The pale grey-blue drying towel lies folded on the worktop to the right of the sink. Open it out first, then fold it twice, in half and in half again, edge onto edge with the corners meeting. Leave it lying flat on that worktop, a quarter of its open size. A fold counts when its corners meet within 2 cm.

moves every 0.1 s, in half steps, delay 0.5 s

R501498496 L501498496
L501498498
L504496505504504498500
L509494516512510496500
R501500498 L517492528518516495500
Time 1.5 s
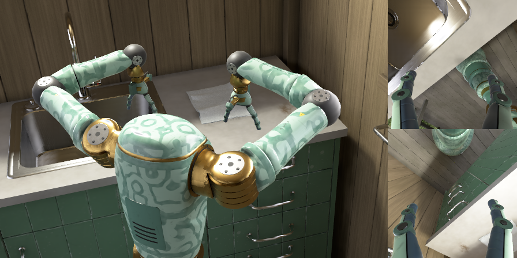C532 R521693562500600500414500551083t500451596i500549597e562659516 L450697596500600500586500449083t500550596i500451597e394664568

L522490542524522492500
L528484555533528491500
L533476566541536494500
L536468575548544496500
R501498496 L543458582558550500500
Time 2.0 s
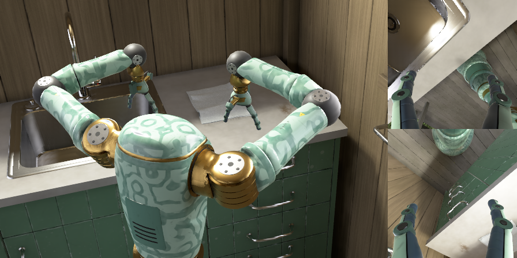C532 R521693562500600500414500551083t500451596i500549597e562659516 L451697598502600504584501446083t500550596i500451597e394664569

L547448587566554506500e530500520
L549436591573558513500e533504522
L553424589581562523500e533506522
L555414583587562535500e536504522
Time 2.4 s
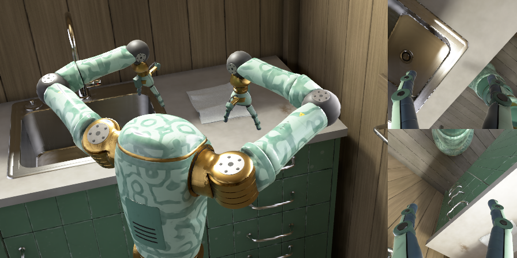C532 R521693562500600500414500551083t500451596i500549597e562659516 L457694611510596525571511431083t500550596i500451597e397663571

L556408574595560545500e540504522
L559404562601556554500e539512521
L560402548606550565500e543512522
L560408533612540574500e546514521
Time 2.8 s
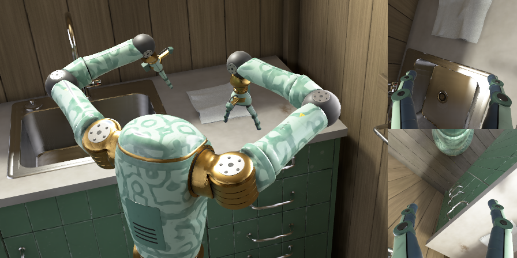C532 R521693562500600500414500551083t500451596i500549597e562659516 L467683631524576560539549422083t500550596i500451597e403663574

L561418520615532580500e547518520
L560432507617524584500e547526520
L558448496621516589500e545524516
Re499504502 L556464485625508594500e543522512
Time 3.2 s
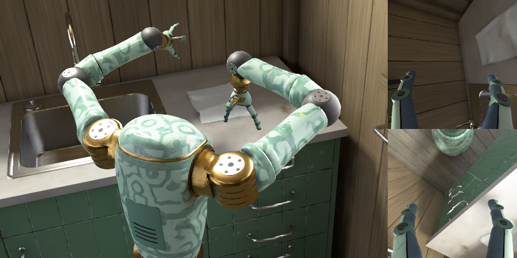C532 R521693562500600500414500551083t500450596i500549597e562659516 L480663648540534585488594468083t500550596i500451597e410664579

Re499500502 L553478475628502599500e537518510
L546496468631498603500
L542520466631496603500
L540542469626498602500
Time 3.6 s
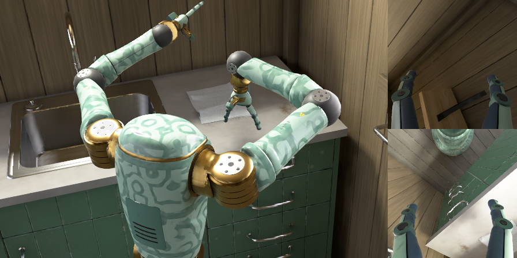C532 R521693562500600500414500551083t500450596i500549597e562659516 L495643654558484580436551557083t500550596i500451597e422669583

L533560479620502601500
L523574487614506596500
L514584493604510592500
L503588499594512590500
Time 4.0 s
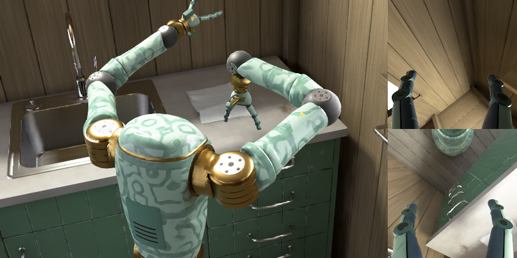C532 R521693562500600500414500551083t500450596i500549597e562659515 L505640650576470557436452560083t500550596i500451597e426671585

L492586504581516584500e521506502
L483580508571518577500e521512502
L477574509558518571500e519508503
L473566508548518564500e514508500
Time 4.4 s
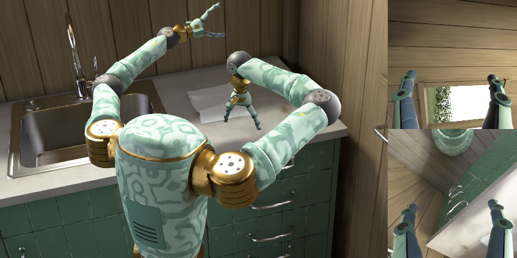C532 R521693562500600500414500551083t500450596i500549597e562659516 L512653645593492536497401485083t500550596i500451597e430674585

L473554508538518555500e518502502
L474544506529516546500e516502501
L478532504521512536500e514506500
L483522500515510525500
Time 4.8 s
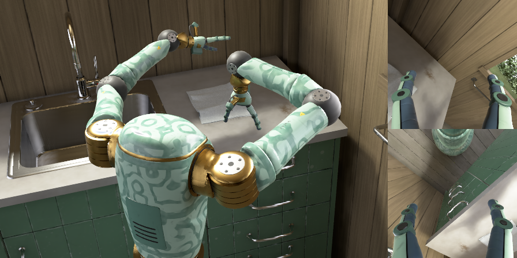C532 R521693562500600500414500551083t500450596i500549597e562659515 L511673647590530532544444430083t500550596i500451597e432675586

L489512498509506516500
L495504497
hold
L501498496
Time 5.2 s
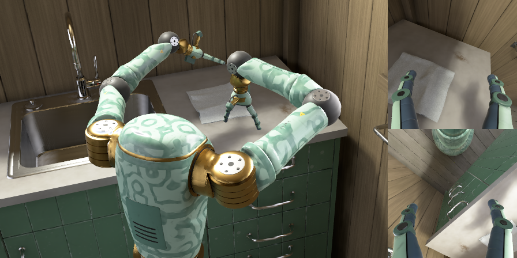C532 R521693562500600500414500551083t500450596i500549597e562659516 L505686650576555534548487413083t500550596i500451597e434676586

hold
hold
hold
hold
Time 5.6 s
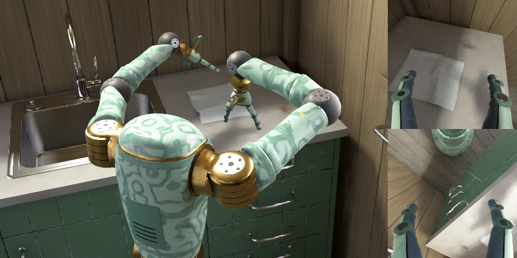C532 R521693562500600500414500551083t500450596i500549597e562659515 L502689650570562535544500410083t500550596i500451597e435677586

L500496493
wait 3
R499502497e499512504 L499500494
R499512497e502536508 L501512496e506516502
R501528498e502558511 L501528496e508532503
R501540498e504568512 L501540496e505544503
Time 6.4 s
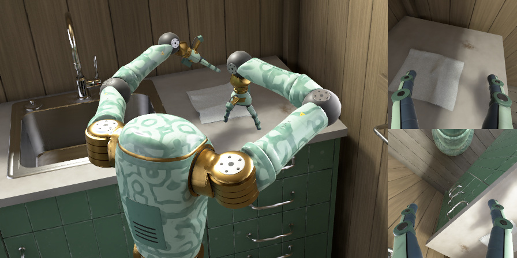C532 R521693562500600500414500551083t500450596i500549597e562659515 L502689650570562535544500410083t500550596i500451597e434677586

R499550497e502574511 L501550496e505550503
R501542496e502562508 L499540497e505542503
R501534496e502550508 L501534496e505536503
R499530497e500544507 L499528494e504534505
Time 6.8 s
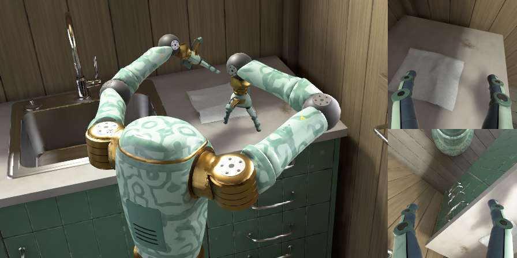C532 R521696562500600500414500551083t500450596i500549597e563665517 L502693650570562535544500410083t500550596i500451597e434680586

R499534497e500548507 L499532497e507538504
R501534498e500548507 L499534497e507538507
R501536498e502550508 L501536496e504540505
R499536497e500552510 L501536496e504542505
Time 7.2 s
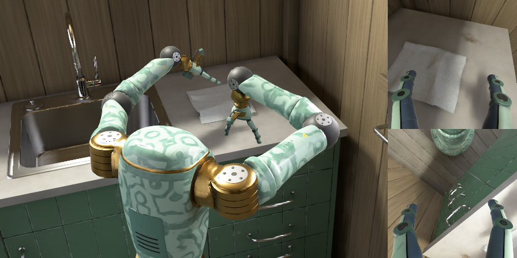C532 R521704562500600500414500551083t500450596i500549597e563676518 L503701650570562535544500410083t500550596i500451597e434688586

R498536496e500554510 L501536496500500500500e506544506
R501540496e500556510 L499538494e504546505
R501536496e502552508 L499534494e504542505
R501532496e500550510 L499530497e504540505
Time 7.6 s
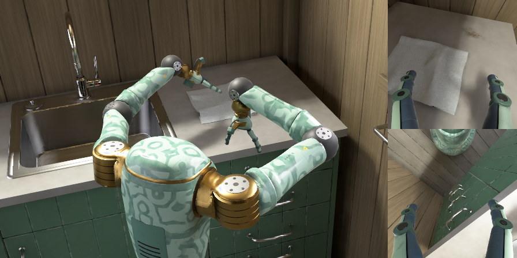C532 R521712562500600500414500551083t500450596i500549597e564686520 L502709650570562535544500410083t500550596i500451597e433696587

R499526497e499548512 L499524497e506538506
R499514497e498534511 Le507524504
Re496514507 L499500494
hold
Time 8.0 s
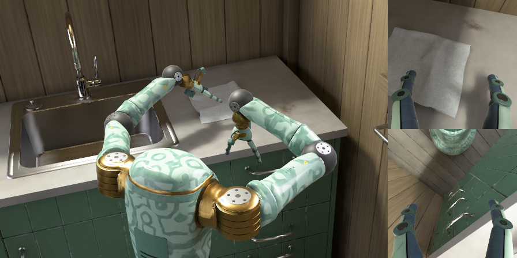C532 R521721562500600500414500551083t500450596i500549597e564698521 L502718650570562534544500410083t500550596i500451597e432705588

L501500496
hold
hold
hold
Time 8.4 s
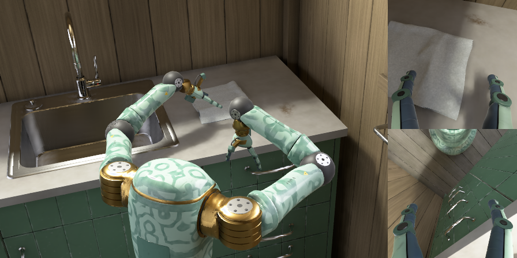C532 R521725562500600500414500551083t500450596i500549597e564707523 L502722650570562534544500410083t500550596i500451597e432713589

L501498496e497480501
Le493466500
Le494464498
Le500464500
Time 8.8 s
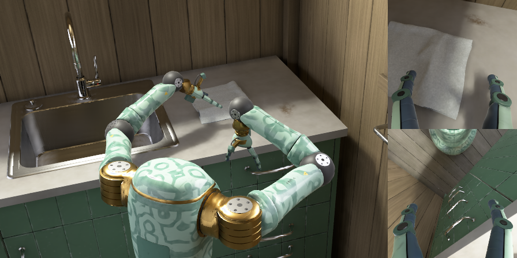C532 R521725562500600500414500551083t500450596i500549597e564707523 L502722650570562534544500410083t500550596i500451597e432712589

Le501466498
Le501466498
Le504468498
Re501498498 Le507470497
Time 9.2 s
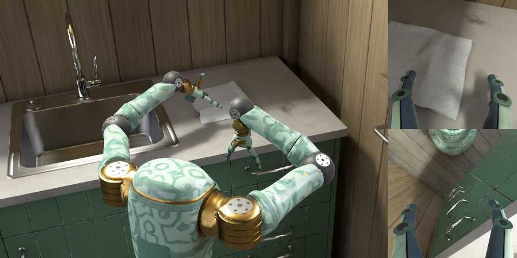C532 R521725562500600500414500551083t500450596i500549597e564707524 L502722650570562535544500410083t500550596i500451597e430709589

Le511466495
Le512472496
hold
hold
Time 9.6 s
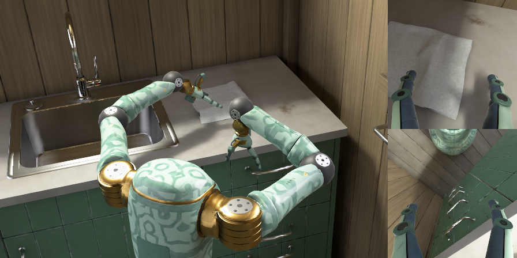C532 R521726562500600500414500551083t500450596i500549597e564707524 L502722650570562535544500410083t500550596i500451597e429701588

hold
hold
R534494465e532484459 L502508511500502500500t500495500i500505500
R567490434e561464413 L506518526500504500500
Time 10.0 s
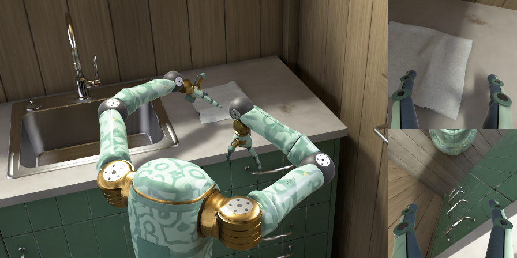C532 R521725562500600500414500551083t500450596i500549597e564707523 L502722650570562535544500410083t500550596i500451597e430694587

R583488421e561456392 L513524531502506501500t500495500i500505500
R581490420e550462384 L511524529502506501500t500496500i500504500e540520505
R578490420e538470380 L505526521500504500500t500496500i500504500e556532507
R578490420e527492385 L503522514500504500500t500497501i500506501
R579490423e517504389 L499526504t500482501i500529499
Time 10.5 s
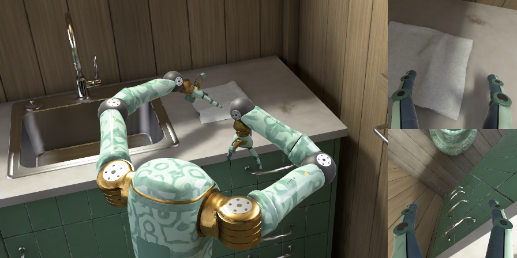C532 R523725560500600500414500551083t500450596i500549597e566706520 L502722651571562534544500410083t500549597i500452597e431694588

R579490423e509516395 L499524497t500496501i500509501
R579488423 L499514494t500481499i500528496
R571490427 Lt500509499i500485499
R543494454 Lt500509498
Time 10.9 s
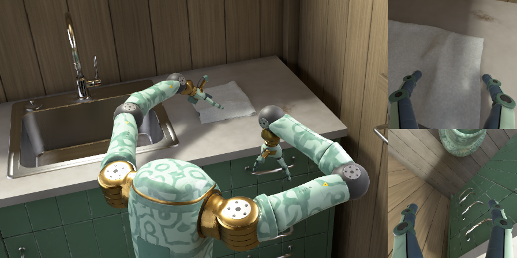C532 R541723543500600500414500551083t500450596i500549597e578697495 L505728658572562532540500408073t500542597i500458597e441700589

R514498483
hold
hold
R498498499
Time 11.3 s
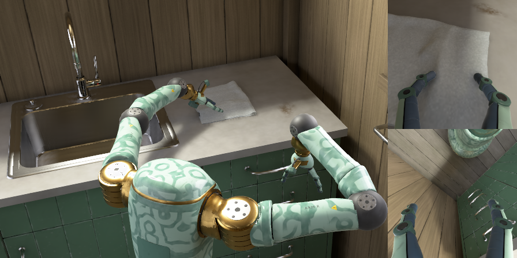C532 R558721526500600500414500551083t500450596i500549597e580700471 L505733659572562531539500408045t500531598i500476598e443704589

hold
L497498498
hold
hold
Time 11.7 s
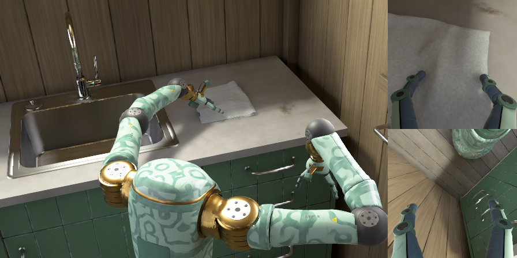C532 R564721521500600500414500551083t500450596i500549597e579701464 L505733659572562531539500408068t500540596i500461597e444704589

hold
L498500496
L498504496
L498508496
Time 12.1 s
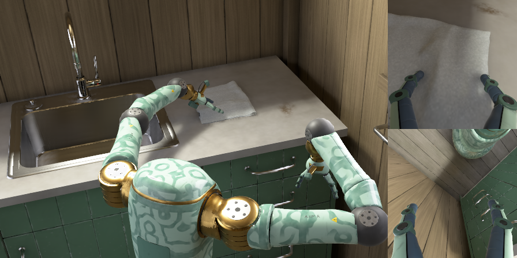C532 R564720521500600500414500551083t500450596i500549597e579701464 L505733659572562531539500408069t500540596i500460597e444704589

L498510496
L498510496
L498508496
L498508496
L498510496
L498510496
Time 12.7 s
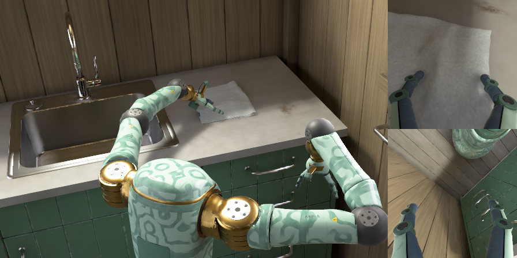C532 R564720521500600500414500551083t500450596i500549597e579701464 L505734659572562531539500408069t500540596i500460597e444704589

L496510495
L496512495
L498498496
hold
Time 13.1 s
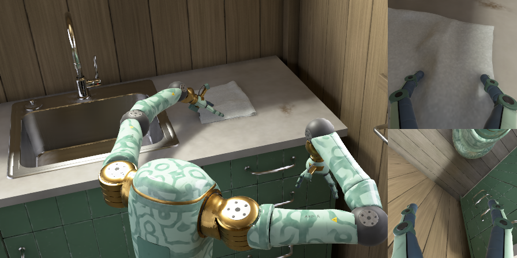C532 R564720521500600500414500551083t500450596i500549597e579701464 L505736659572562531539500408069t500540596i500460597e444706590

hold
hold
Lt500500501
hold
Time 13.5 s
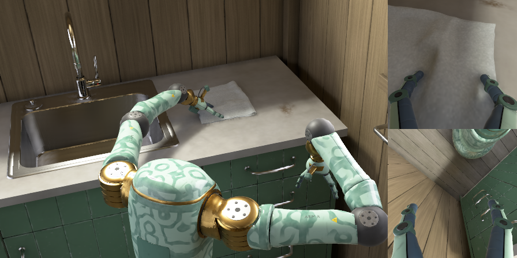C532 R564720520500600500414500551083t500450596i500549597e579701464 L505737659572562531540500408070t500540596i500460597e444706590

L501498488500496500500
L510498468500486500500
L518498449500476500500
L522498442500470500500t500501500
L523500445501468498500
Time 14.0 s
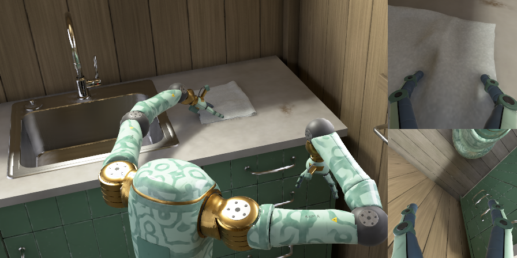C532 R564720521500600500414500551083t500450596i500549597e579701464 L505737659572562531539500408070t500541596i500460597e444706590

L521500454501472498500e538418483
L514500466500476500500t500501499e541438482
L511500473497476501500e533464486
L515502471497474501500e521488495
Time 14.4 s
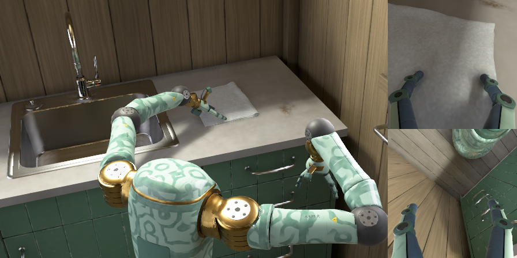C532 R564720521500600500414500551083t500450596i500549597e579701464 L507737653568563538548500412070t500540597i500460597e437701589

L520500467500470500500e509510504
L522498464501464498500e509522508
L524498468501460498500e518530510
L525498471501460498500e530530509
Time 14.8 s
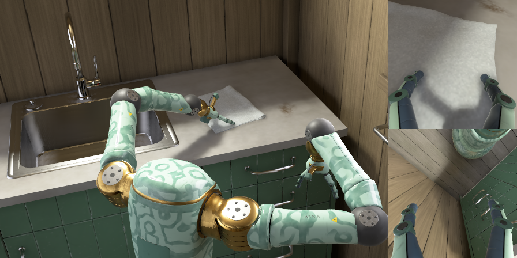C532 R564720521500600500414500551083t500450596i500549597e579701464 L512737644559562552566501425070t500541597i500460597e442682585

L524498472500462500500e542530506
L521498476500462500500e548522501
L521498480500462500500t500500501e559512494
L520498482500462500500e561504488
